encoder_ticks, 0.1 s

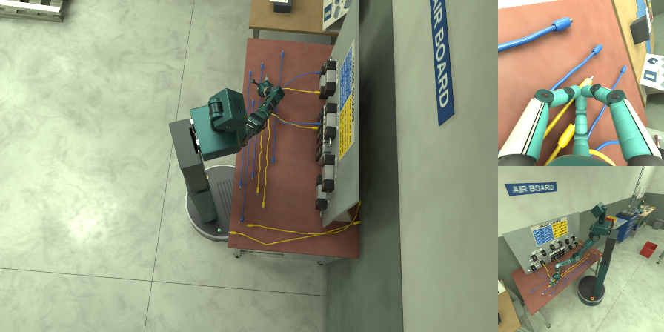R joints -43 34 46 44 -76 9, 424 492 18, 29 73 -62, 92 -3 39, 0, tips 0 -9 151, 8 4 151, -7 4 150. Torso joints 719. Base. Camera -69 -609 2122, 11 28 -95, 96 -28 3
1557,2431,2576,2551,1186,2150,0,0,-9,151,8,4,151,-7,4,150,719,0,0,2048

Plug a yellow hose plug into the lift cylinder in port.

1558,2432,2570,2552,1189,2147,3,0,-10,151,7,4,151,-10,6,152,718,0,0,2048
